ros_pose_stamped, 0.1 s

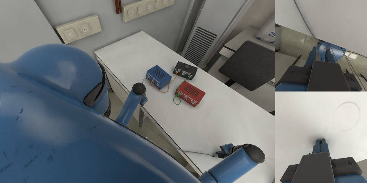R 447 -335 12, 0 0 -100, -53 -85 0, 7. L 355 263 82, 12 2 -99, 0 -100 -2, 31. Base. Head 42 58. Camera 81 47 794, 40 36 -85, 67 -74 0
right_pose: {position: {x: 0.4472, y: -0.3349, z: 0.0120}, orientation: {x: -0.962, y: 0.273, z: -0.001, w: 0.000}}
right_gripper: {position: 0.0070}
left_pose: {position: {x: 0.3547, y: 0.2625, z: 0.0819}, orientation: {x: -0.998, y: -0.001, z: -0.058, w: 0.010}}
left_gripper: {position: 0.0309}
base: {forward: 0.0000, left: 0.0000, turn_left: 0.000}
head: {pan: 0.732, tilt: 1.007}

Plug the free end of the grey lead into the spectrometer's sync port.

right_pose: {position: {x: 0.4467, y: -0.3354, z: 0.0099}, orientation: {x: -0.962, y: 0.273, z: -0.001, w: 0.000}}
right_gripper: {position: 0.0000}
left_pose: {position: {x: 0.3550, y: 0.2621, z: 0.0820}, orientation: {x: -0.998, y: -0.001, z: -0.058, w: 0.010}}
